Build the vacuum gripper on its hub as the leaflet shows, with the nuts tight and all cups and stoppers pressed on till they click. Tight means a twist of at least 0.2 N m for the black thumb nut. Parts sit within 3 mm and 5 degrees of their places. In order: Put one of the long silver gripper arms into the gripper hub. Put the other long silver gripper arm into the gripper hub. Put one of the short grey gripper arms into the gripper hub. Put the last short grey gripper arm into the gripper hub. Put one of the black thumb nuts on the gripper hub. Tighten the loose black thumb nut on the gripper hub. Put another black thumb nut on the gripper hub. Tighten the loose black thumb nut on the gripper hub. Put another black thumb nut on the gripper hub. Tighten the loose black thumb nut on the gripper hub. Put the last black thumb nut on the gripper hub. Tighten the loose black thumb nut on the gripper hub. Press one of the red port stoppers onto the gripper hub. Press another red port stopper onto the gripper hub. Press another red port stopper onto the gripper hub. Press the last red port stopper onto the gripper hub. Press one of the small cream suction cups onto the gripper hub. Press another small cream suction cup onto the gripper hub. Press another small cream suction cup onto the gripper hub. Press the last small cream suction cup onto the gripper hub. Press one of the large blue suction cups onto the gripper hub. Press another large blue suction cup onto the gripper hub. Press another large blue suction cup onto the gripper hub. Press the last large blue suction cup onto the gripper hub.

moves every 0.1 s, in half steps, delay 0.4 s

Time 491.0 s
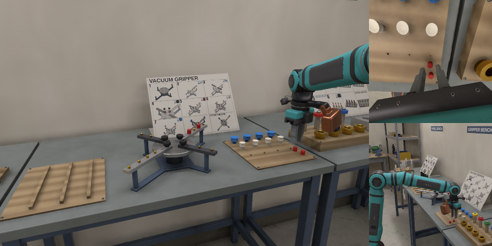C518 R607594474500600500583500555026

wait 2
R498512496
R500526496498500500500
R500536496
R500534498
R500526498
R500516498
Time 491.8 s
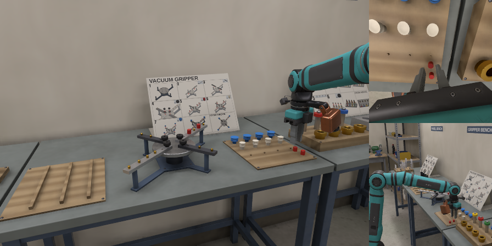C518 R607594474500600500583500555026

hold
R498502498
hold
R498498498500500500474
hold
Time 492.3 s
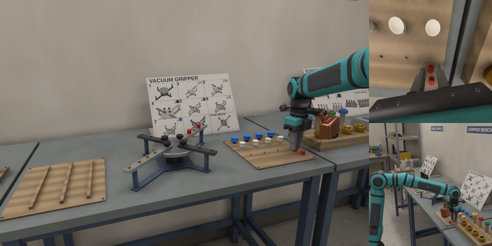C518 R607601474500600499583501555026

hold
hold
R500496496
R500486496
R498474496
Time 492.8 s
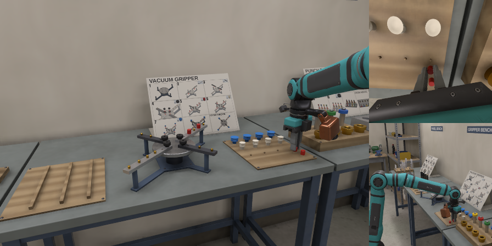C518 R607601474500600499583501555015

R498458498
R498448498
R500458498
hold
hold
hold
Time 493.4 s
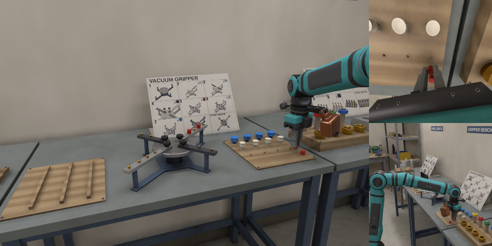C518 R607597474500600499583501555015

R498496498
hold
R494490498
R486480495500498500500
R467468490502494500500
R441462482502490500500
R411462474500486500500
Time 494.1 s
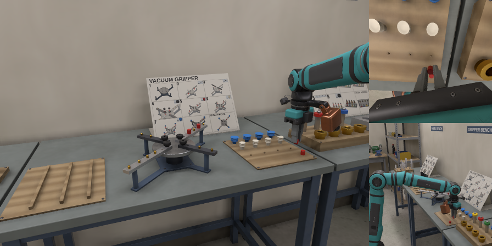C518 R607593474500600499583501555015

R384464466500484500500
R362466461500484500500
R350470456500484500500
R346474456500484502500
R345478456500484502500
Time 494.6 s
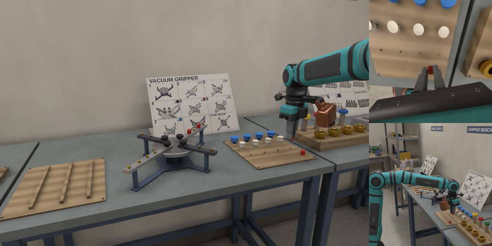C518 R599588472500600500581500559015

R345480456500482502500
R345480456500482502500
R345480456500484502500
R345480456500484502500
R345480456500484502500
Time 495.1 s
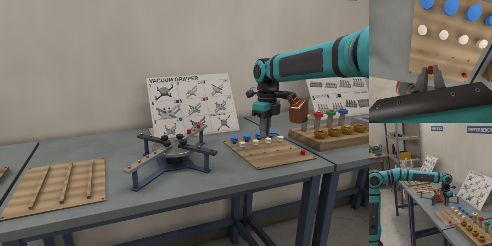C518 R570582463501600500573500568015

R345480456500482502500
R345480456500484502500
R345482456500484502500
R345482456500484502500
R345482456500484502500
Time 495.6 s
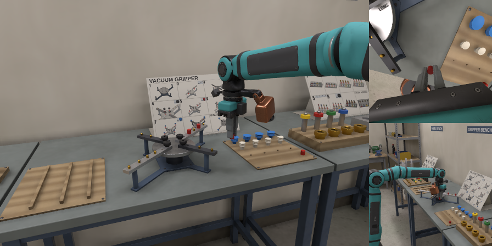C518 R538579454501600500565499576015

R346482458500482502500
R350482458500484502500
R362486461498484502500
R380488466498486502500
R407496474500488502500
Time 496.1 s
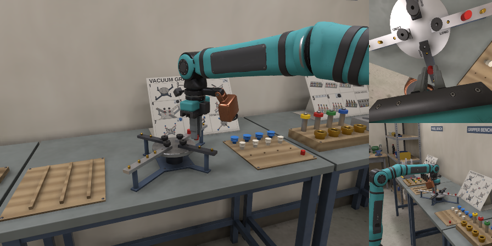C518 R506575445501600500556499583015

R439504482500490502500
R469508490
R486504495500496502500
hold
hold
